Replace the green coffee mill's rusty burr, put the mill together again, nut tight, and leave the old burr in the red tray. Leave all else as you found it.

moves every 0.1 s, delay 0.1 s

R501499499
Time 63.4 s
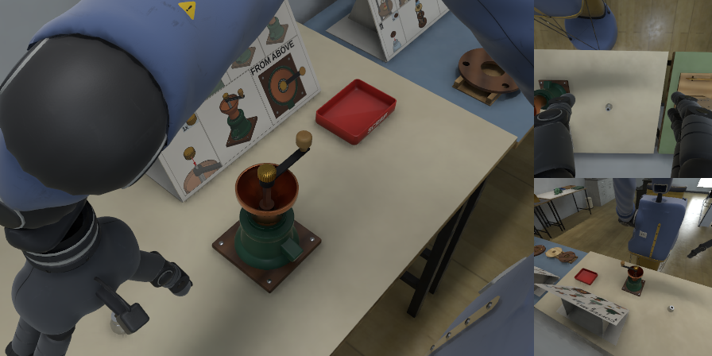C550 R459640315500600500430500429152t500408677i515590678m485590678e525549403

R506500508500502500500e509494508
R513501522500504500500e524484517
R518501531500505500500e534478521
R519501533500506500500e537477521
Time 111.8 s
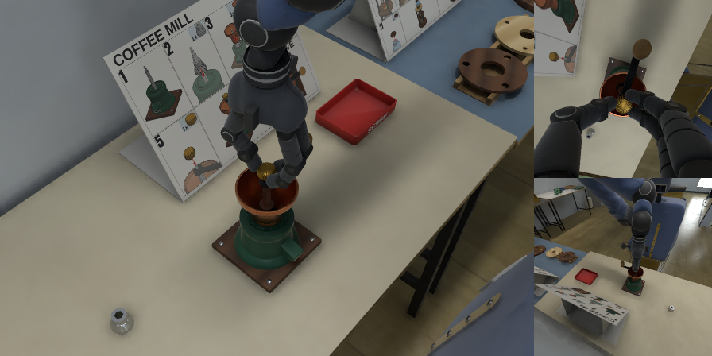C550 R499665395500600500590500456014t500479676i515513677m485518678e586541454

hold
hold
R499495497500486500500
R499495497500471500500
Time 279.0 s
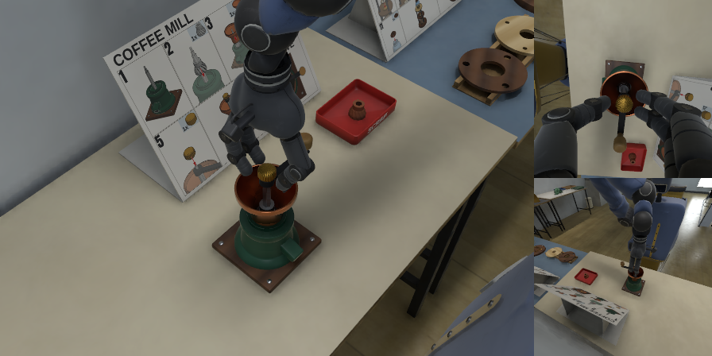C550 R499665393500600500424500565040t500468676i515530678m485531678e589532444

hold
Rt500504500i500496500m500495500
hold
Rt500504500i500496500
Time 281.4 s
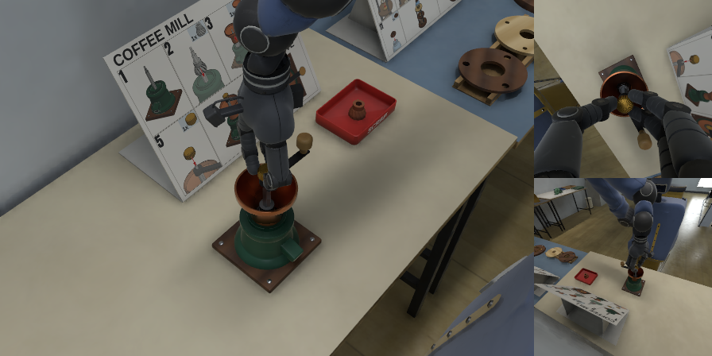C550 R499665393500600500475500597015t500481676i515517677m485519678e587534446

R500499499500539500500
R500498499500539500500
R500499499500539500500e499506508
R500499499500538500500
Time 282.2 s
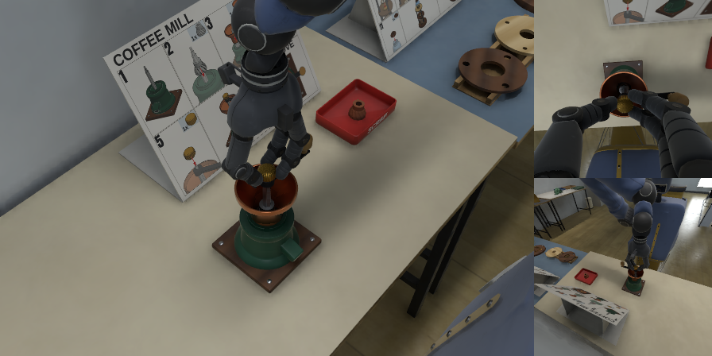C550 R498666394500600500581500559015t500481676i515517677m485519678e585539452

R501499499500538500500e500507509
R501499499500538500500
R502499498500539500500
R502499498500539500500e500506507
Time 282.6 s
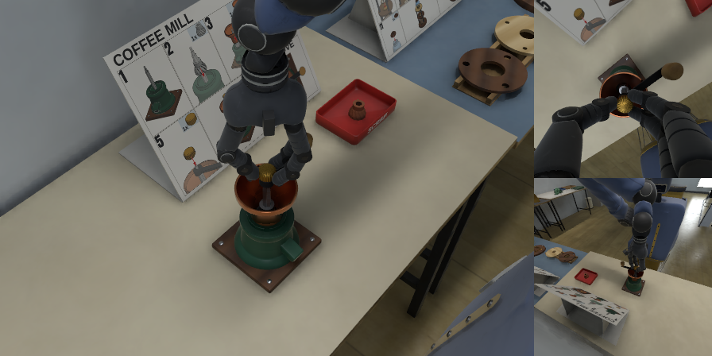C550 R498666394500600500599500512015t500481676i515517677m485519678e584542454

R501499498500539500500
R501498498500538500500
R501498497500538500500e499506506
R501498497500539500500
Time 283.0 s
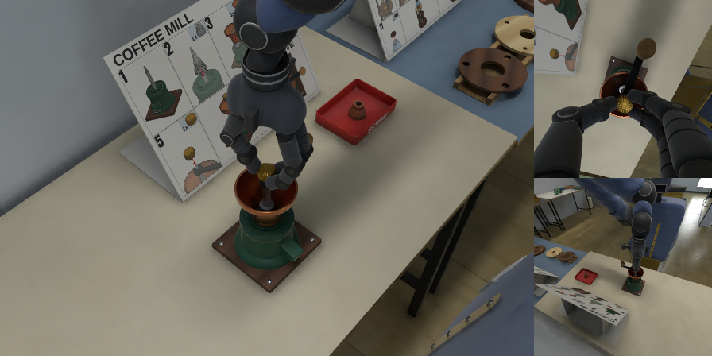C550 R499666395500600500586500448015t500481676i515517677m485519678e584545457

R501498497500538500500e499505505
R501499497500538500500
R501499497500538500500
R501499497500538500500e499506505
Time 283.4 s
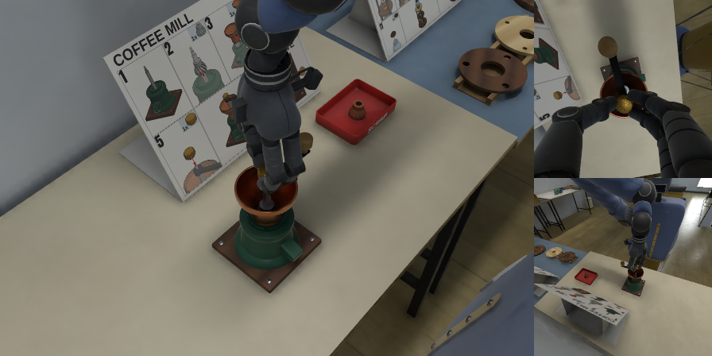C550 R499666395499600500542500409015t500480676i515516677m485519678e583546459

R501499497500539500500
R500499496500539500500
R500499496500538500500e498506505
R500498497500535500500i500487494e499504504
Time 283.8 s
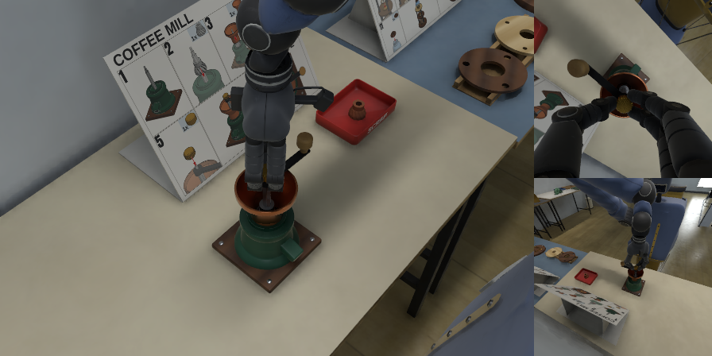C550 R500666394500600500484500401015t500480676i515516677m485518677e582549461

R500498497500522500500
hold
hold
hold
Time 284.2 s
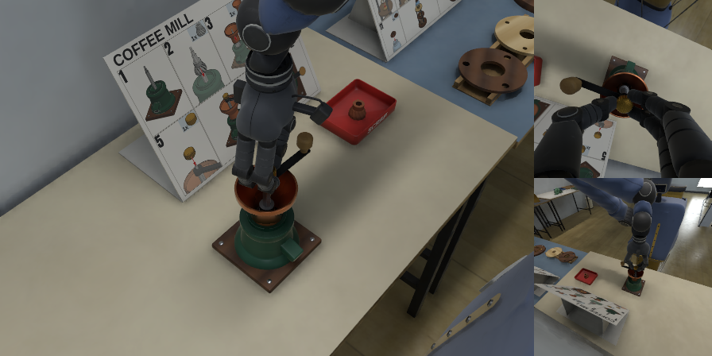C550 R500666394500600500458500409015t500480676i515516677m485518678e582550462

R500498497500514500500
R500498497500528500500e500505504
R500498497500532500500
R500498497500533500500e499505504
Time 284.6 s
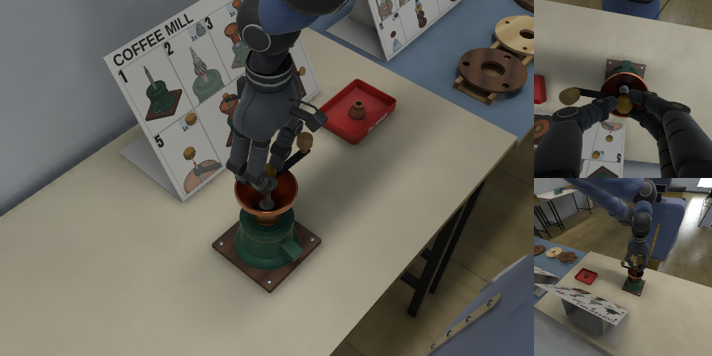C550 R500666394500600500435500424015t500480676i515516677m485518678e581551462

R499498497500534500500
R499498497500534500500e499505505
R499498497499534500500
R499498497500533500500e499505505
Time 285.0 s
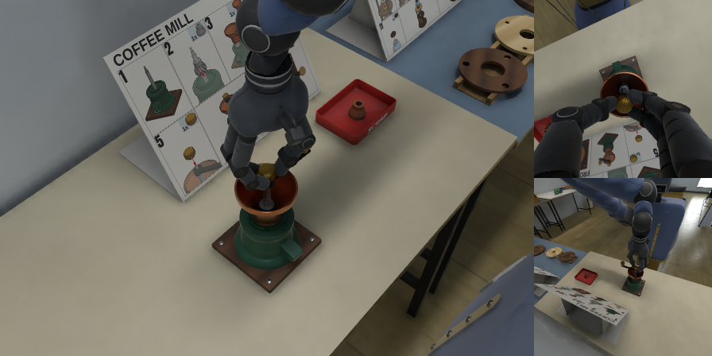C550 R500666394500600500406500466015t500480676i515516677m485518678e580553464

R499498497500534500500
R499498496500531501500e499505504
R499498497500519501500e501503503
R499498497500506500500
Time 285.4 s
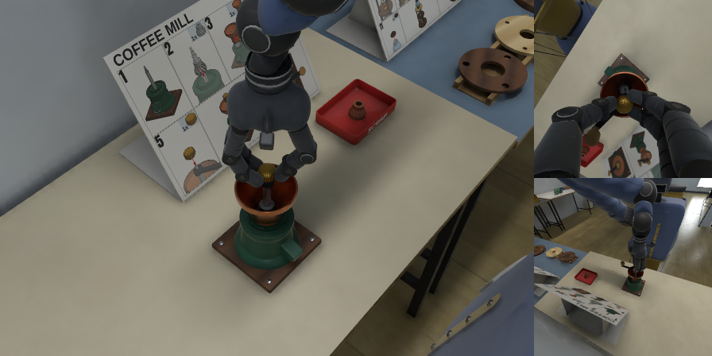C550 R500666393500600500401500513015t500480676i515516677m485519678e579555465

hold
hold
Rt500512496i500494498m500491497
R499497498t500501500i500500501m500499500
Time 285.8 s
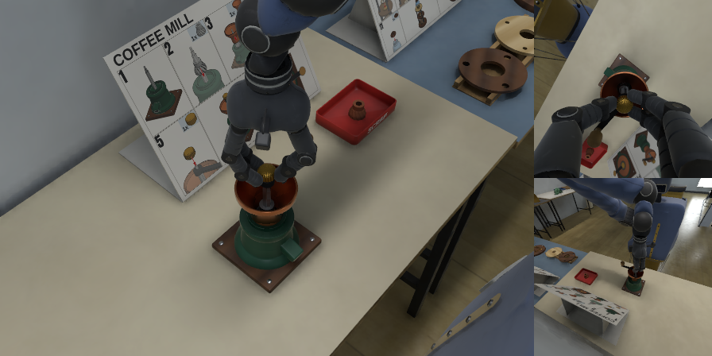C550 R500666393500600500401500515015t500480676i515516677m485519678e579555465

Rt500499500i500501500m500501500
Rt500498500i500502500m500503500
Rt500497499i500503499m500504499
Rt500493500i500510500m500508500
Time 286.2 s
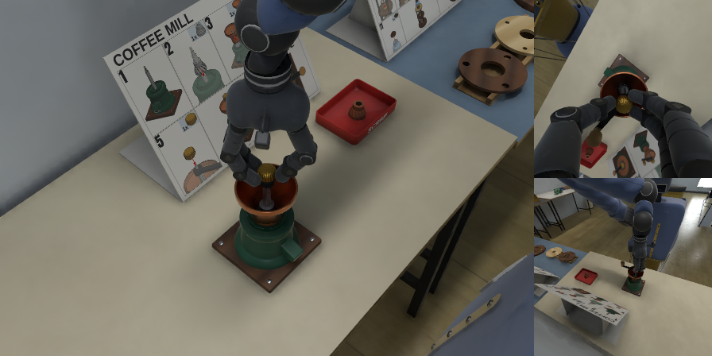C550 R499665393500600500401500515020t500477677i515518677m485521678e579554465

Rt500490500i500511501m500509500
Rt500493500i500509501
Rt500497500m500503500
hold
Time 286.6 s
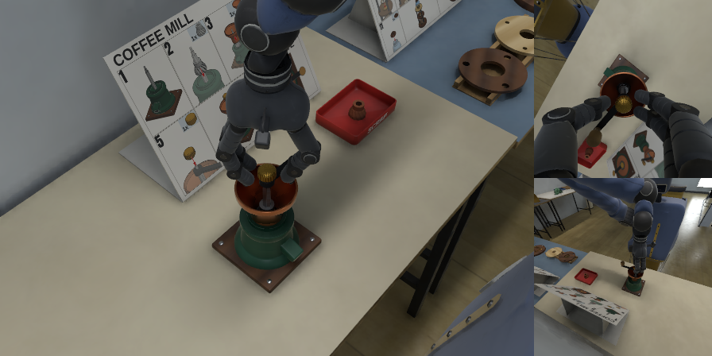C550 R499665393500600500401500515039t500468676i515529678m485530678e579554465

hold
Ri500501500
hold
hold
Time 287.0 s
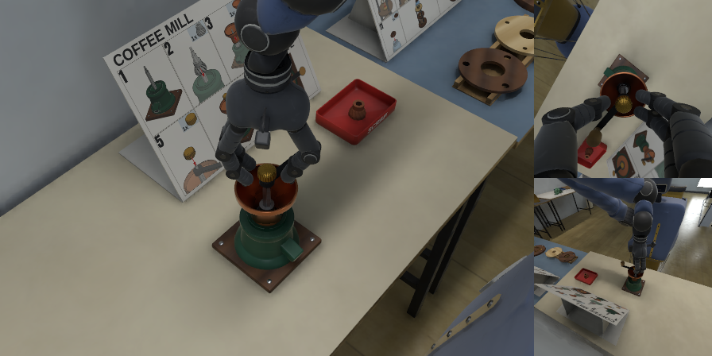C550 R499665393500600500401500514040t500468676i515530678m485530678e579554465

hold
hold
R501499499500480500500
R501499500500460500500e505496499
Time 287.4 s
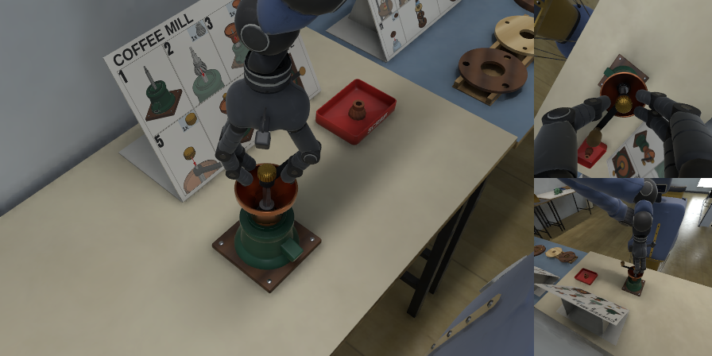C550 R499665393500600500401500511040t500468676i515530678m485530678e579554465

R500499500500453500500
R500499499501452500500e504495497
R500499499500453500500
R500499499500453500500e504495497
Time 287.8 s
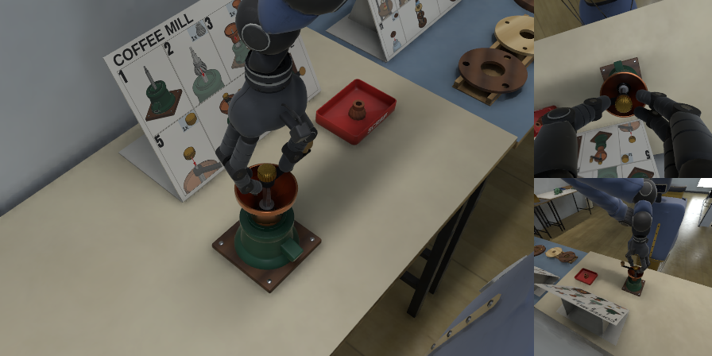C550 R500665394500600500418500443040t500468676i515530678m485530678e581552463

R499499499500453500500
R499499498501452500500e503494496
R499498499500453500500
R500498499500453500500e504494496
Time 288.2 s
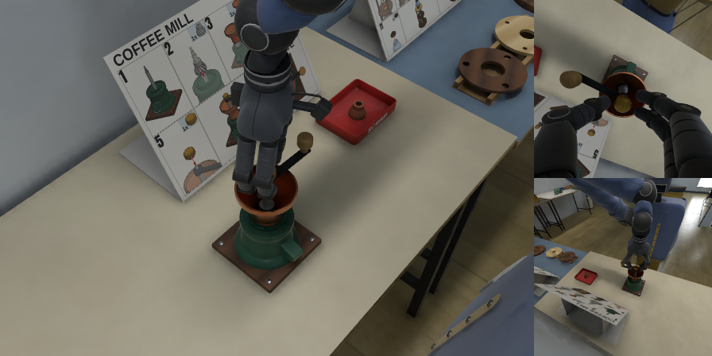C550 R499665394500600500477500403040t500468676i515530678m485530678e582550461

R500499499500453500500
R499499498500453500500e503494496
R499499498500452500500
R499499498501453501500e503494495
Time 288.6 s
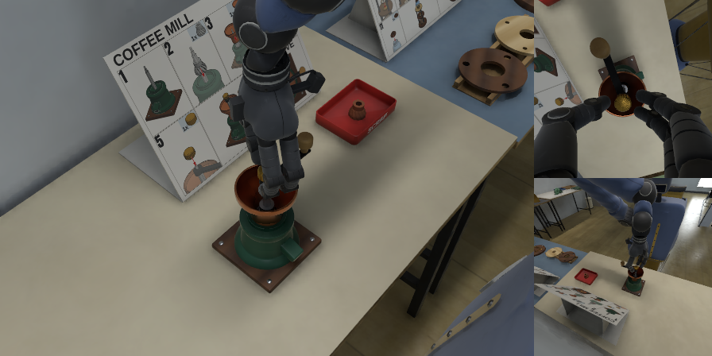C550 R499665394500600500539499408040t500468676i515530678m485530678e583547459

R499500498500453501500
R500499498500453500500e503495496
R500499499501453500500
R500499498501452500500e503494495
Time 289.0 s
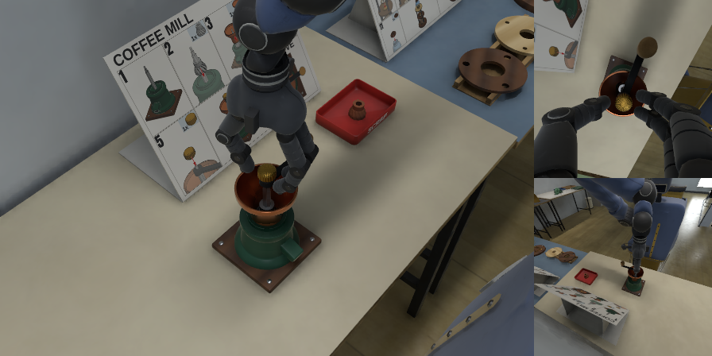C550 R499665394500600500594500465040t500468676i515530678m485530678e584544457

R500499498500453500500e504494495
R500499499500453500500
R500499498500452500500e504495495
R500499498500452500500
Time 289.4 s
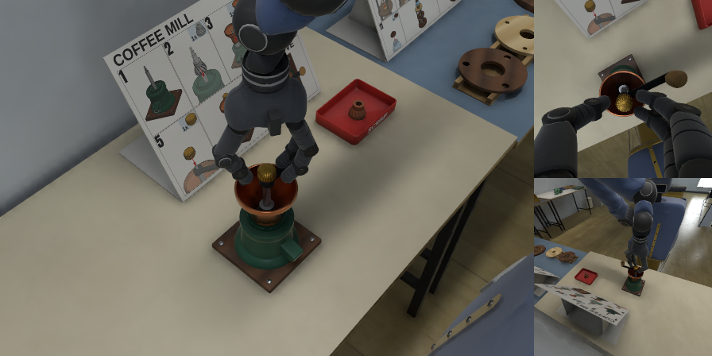C550 R499665394500600500593500536040t500468676i515530678m485530678e585541454

R500499498500453500500e504494495
R501499498500453500500
R501499498500453500500e504494495
R501499498500452500500
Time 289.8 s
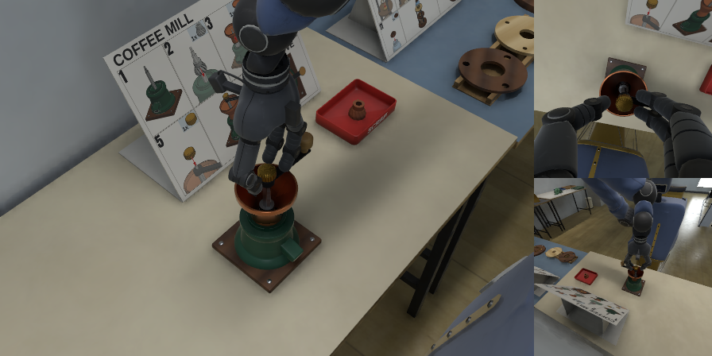C550 R499665394500600500554500584040t500468676i515530678m485530678e586538450

R501499498500453500500e503494494
R500499499500467500500
R500499498500487500500
hold
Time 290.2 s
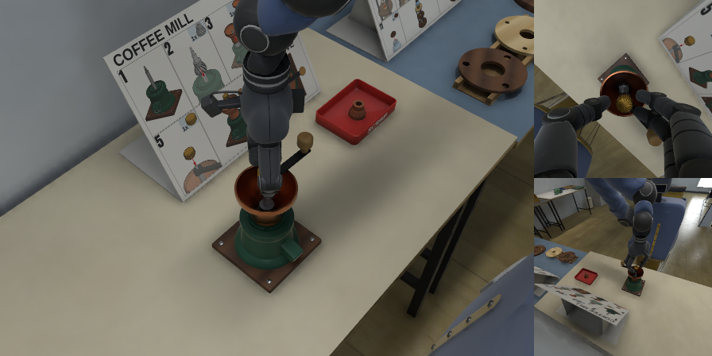C550 R499665393500600500491500600040t500468676i515530678m485530678e587535447

R500499499
Rt500501500i500499500m500499500
Rt500505500i500495500m500495500
hold
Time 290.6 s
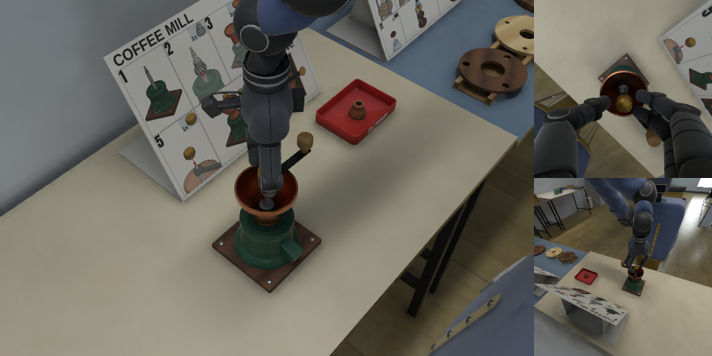C550 R499665393500600500490500600039t500468676i515530678m485530678e587535447

Rt500505500i500495500m500495500
Rt500505500i500495500m500495500
Rt500505500i500495500m500495500
Rt500505500i500495500m500495500
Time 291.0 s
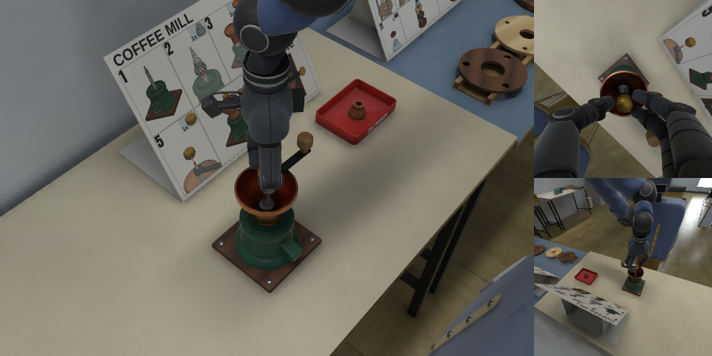C550 R499665393500600500491500600028t500474676i515524678m485524678e587535447

Rt500505500i500495500m500495500
Rt500499500i500495500m500495500
Rt500501500i500499500m500499500
Rt500511496i500493497m500493497
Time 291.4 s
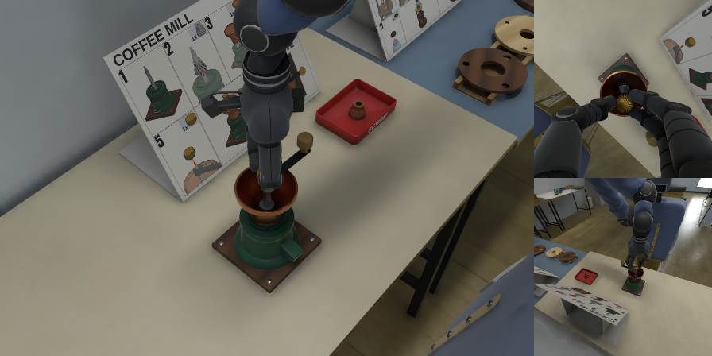C550 R499665393500600500491500600020t500477677i515519678m485520679e587535447

Rt500520492i500487495m500486495
Rt500525489i500483493m500482493
Rt500523489
Rt500523490i500483493m500482493
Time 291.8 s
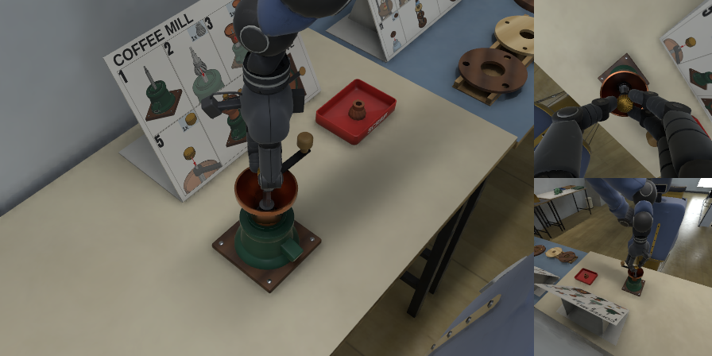C550 R499666393500600500491500600015t500480676i515518678m485518678e587535447

hold
hold
R499499499500513500500
R499499499500526500500
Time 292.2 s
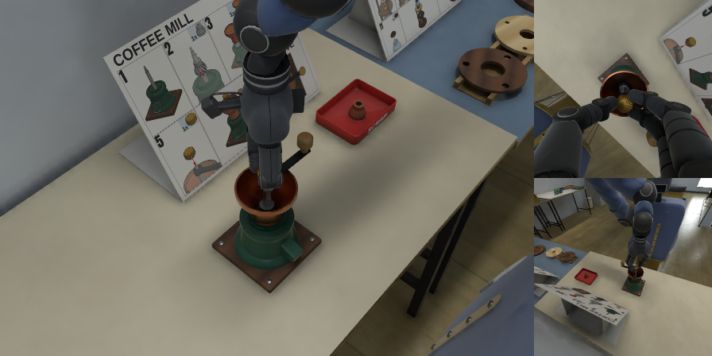C550 R499666393500600500493500600015t500480676i515518677m485518678e587535447

R499499499500530501500e499505505
R499499499500530501500
R499498499500530500500
R499499499500531500500
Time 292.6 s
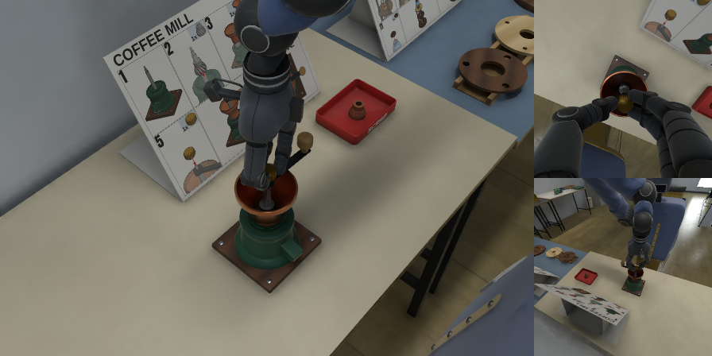C550 R499666393500600500538500593015t500480676i515517677m485518678e587537450

R499499499500530500500e499504504
R500498499500530500500
R500498499500530500500
R500499499500530500500
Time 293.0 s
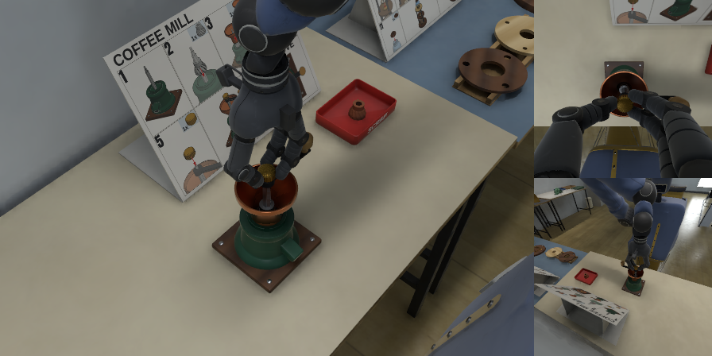C550 R499666394500600500572500570015t500480676i515518677m485518678e586539452

R500499499500531500500e499504504
R501499499500528500500
R501499499501517500500
hold
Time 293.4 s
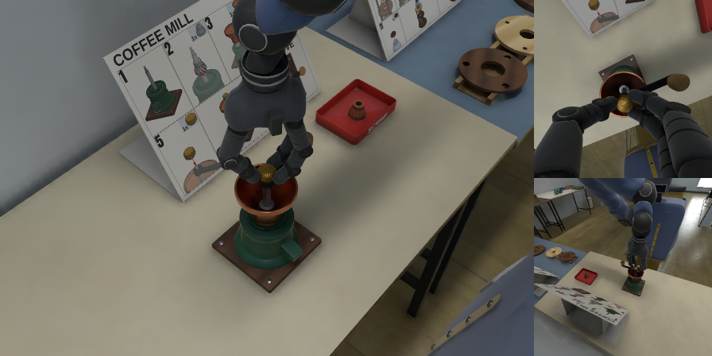C550 R498666394500600500596501529015t500480676i515517677m485518678e585541454

hold
hold
R501499499500506500500
R501499499500512500500
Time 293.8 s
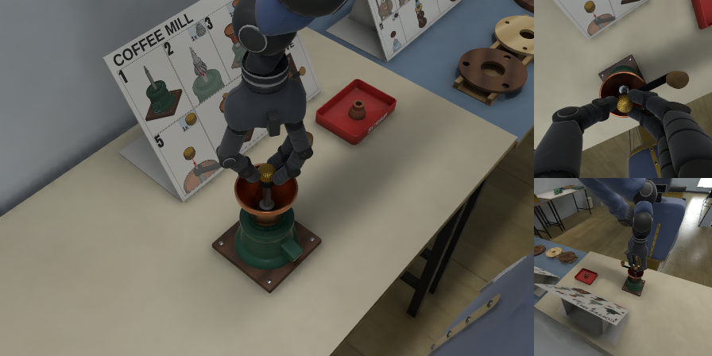C550 R498666394500600500596500527015t500480676i515517677m485518678e585541453

R501499499500514500500
R501499498500514500500
R501499498500514500500
R501499499500514500500
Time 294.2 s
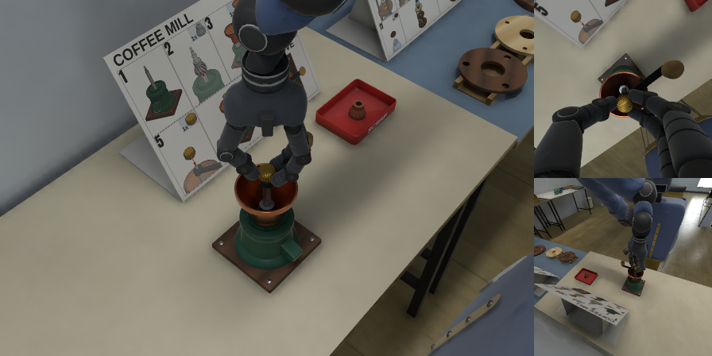C550 R498666394500600500600500504015t500480676i515517677m485518678e584542455

R501499499500514500500e500502502
R501499498500513500500
R501499498500508500500
hold
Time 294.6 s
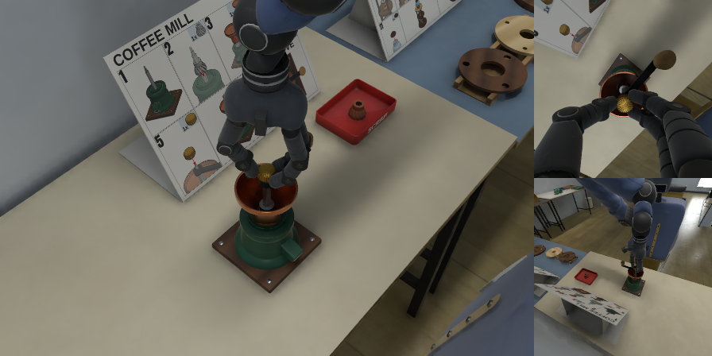C550 R499666394499600500599501484015t500480676i515517677m485518678e584543456

hold
R501499498500506499500
R501499498500512499500
R501499498500515500500
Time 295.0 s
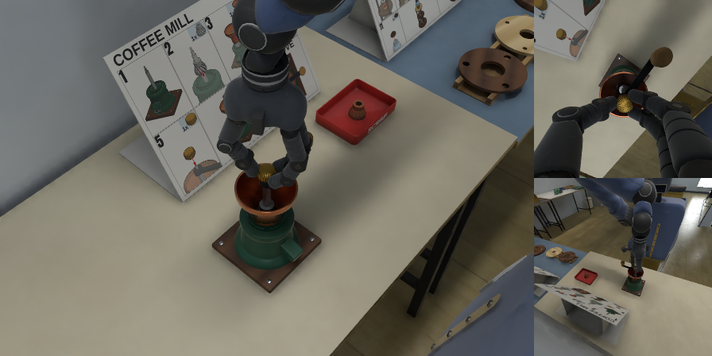C550 R499666394500600500597500477015t500480676i515517677m485518678e584543456

R502498498501515500500e501501502
R502498498501515500500
R501499498500514500500
R501498498500508500500
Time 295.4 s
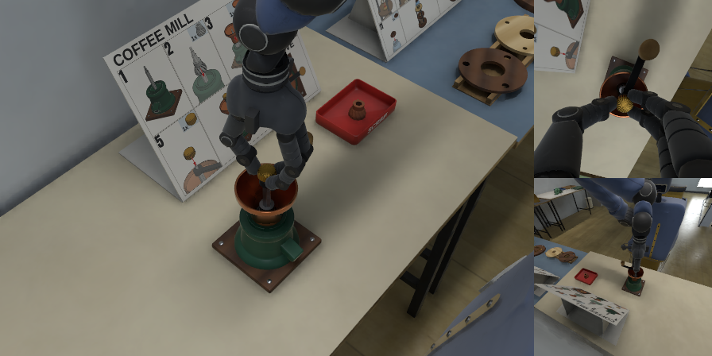C550 R499666394500600500589501455015t500480676i515517677m485518678e584544457

hold
hold
R501498498500507500500
R501498498500513500500e501501502
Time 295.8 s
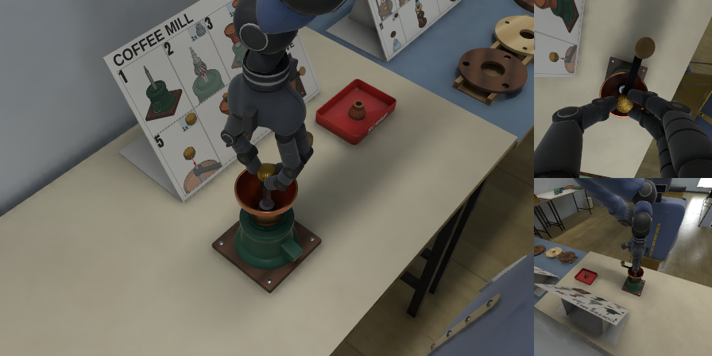C550 R499666394499600500586501450015t500480676i515517677m485518678e584545457

R501498498500515500500i500485494
R501498497500515500500
R501499498500515499500
R501499498500514499500
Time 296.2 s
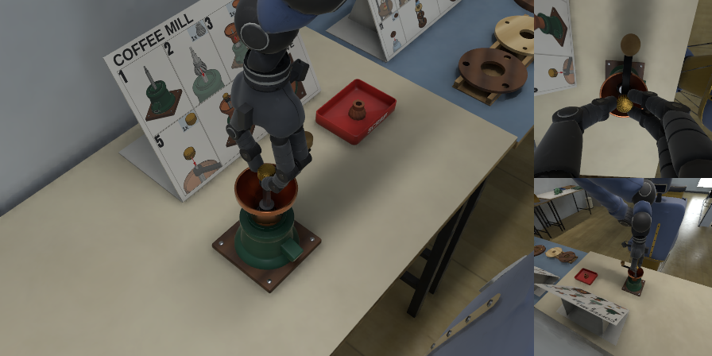C550 R499666395499600500573500431015t500480676i515517677m485518678e584545458

R501498497500508500500
hold
hold
R501499497500507500500e501500500
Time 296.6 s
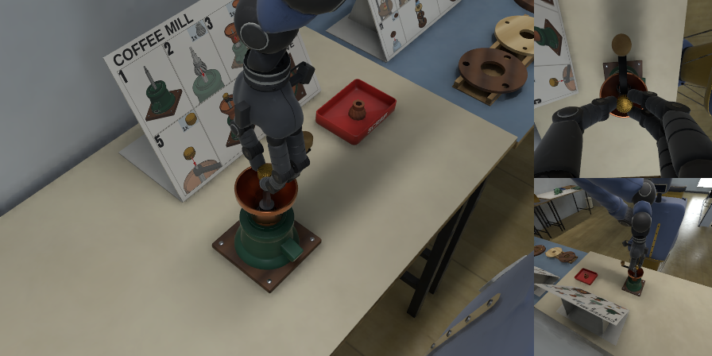C550 R499666395500600500565500424015t500480676i515516677m485518678e583546459

R501499497500513500500
R502499497500515500500
R501499497500515500500
R501499497500515499500i500487495
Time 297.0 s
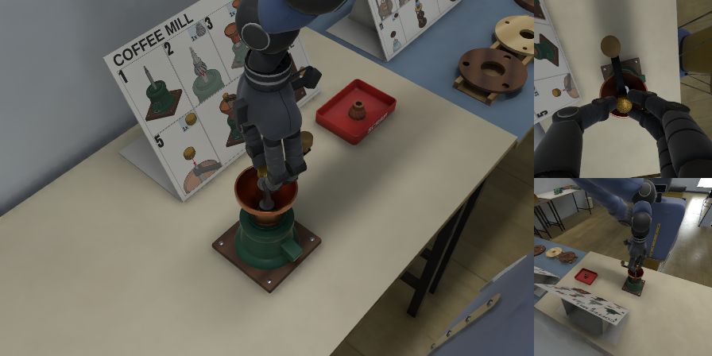C550 R499666395499600500550500413015t500480676i515516677m485518678e584546459

R501498497500514499500
R501498497500509500500
hold
hold
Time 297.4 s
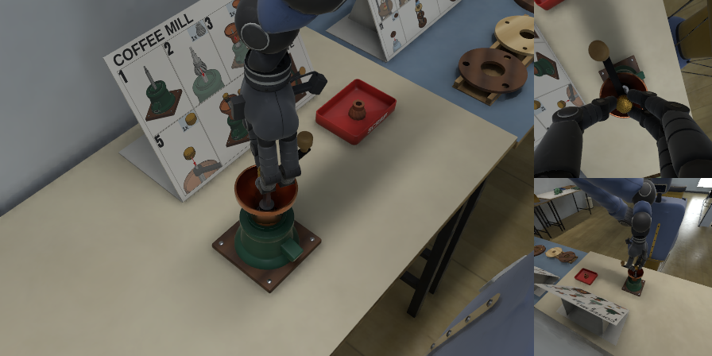C550 R499666395500600500535500406014t500480676i515515677m485518678e583548460

R500498497500506500500
R500498497500513500500e500501501
R500498497500515500500
R500498497500515500500
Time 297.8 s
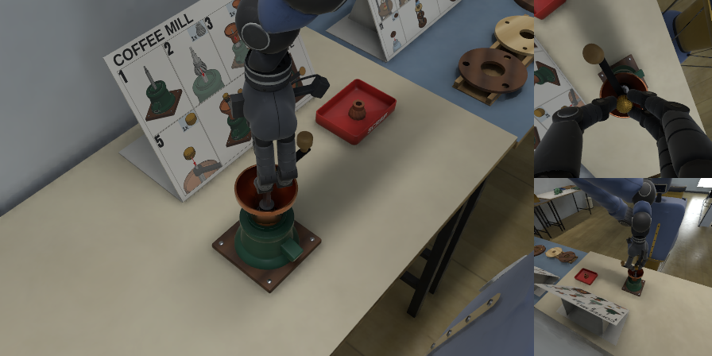C550 R499666395500600500523500403014t500480676i515515677m485518678e583548460

R500498497500516500500
R500498497500515500500
R500498497500509500500
Rt500524489i500489496m500481492
